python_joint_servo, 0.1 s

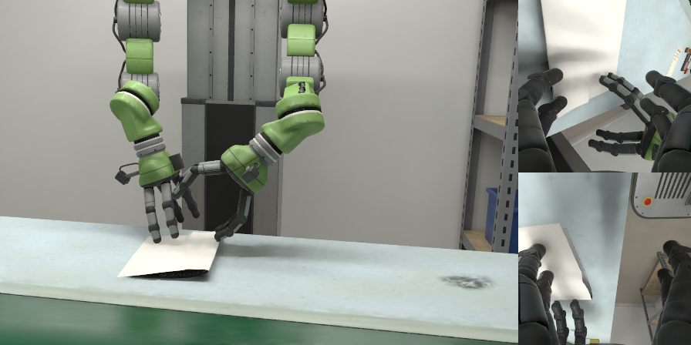R joints -19 -8 -2 104 52 -105 -128, 358 -15 18, 1 34 -94, -100 0 -2, 126, tips 18 -74 147, 18 74 146, -18 74 147, -18 -74 147. L joints 6 -26 49 63 75 -98 121, 439 55 71, 15 -69 -71, 15 -69 71, 92, tips 18 53 147, 18 -55 147, -18 -55 146, -18 53 146. Torso joints 779. Camera 1370 310 332, -97 -15 -19, -16 99 2
right.servo_j([-0.337, -0.141, -0.031, 1.819, 0.905, -1.835, -2.227])
right.gripper.move(0.126)
right.move_thumb(0.018, -0.074, 0.147)
right.move_index(0.018, 0.074, 0.146)
right.move_middle(-0.018, 0.074, 0.147)
right.move_ring(-0.018, -0.074, 0.147)
left.servo_j([0.097, -0.462, 0.848, 1.094, 1.312, -1.710, 2.109])
left.gripper.move(0.092)
left.move_thumb(0.018, 0.053, 0.147)
left.move_index(0.018, -0.055, 0.147)
left.move_middle(-0.018, -0.055, 0.146)
left.move_ring(-0.018, 0.053, 0.146)
torso.move(0.779)

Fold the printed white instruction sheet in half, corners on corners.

right.servo_j([-0.332, -0.133, -0.033, 1.805, 0.917, -1.848, -2.222])
right.move_thumb(0.019, -0.071, 0.148)
right.move_index(0.018, 0.074, 0.147)
right.move_middle(-0.018, 0.075, 0.146)
left.servo_j([0.096, -0.459, 0.847, 1.091, 1.314, -1.712, 2.110])
left.gripper.move(0.091)
left.move_index(0.018, -0.053, 0.147)
left.move_middle(-0.018, -0.053, 0.147)
